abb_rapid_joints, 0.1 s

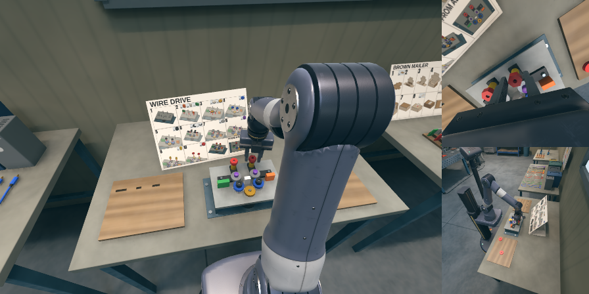R joints 8 25 95 0 60 8, 461 -59 132, 0 0 -100, -29 -96 0, 36. Torso joints 500. Base. Head -10 46. Camera 20 140 677, 69 -12 -72, -17 -99 0
MoveAbsJ [8.4,25.1,94.6,-0.1,60.2,8.3], vmax, fine, tool0;
g_MoveTo 35.7;
Set_torso [499.9];
Set_base [0.0,0.0,0.0];
Set_head [-9.7,45.9];

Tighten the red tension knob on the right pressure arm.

MoveAbsJ [8.4,25.2,94.5,0.0,60.1,-19.2], vmax, fine, tool0;
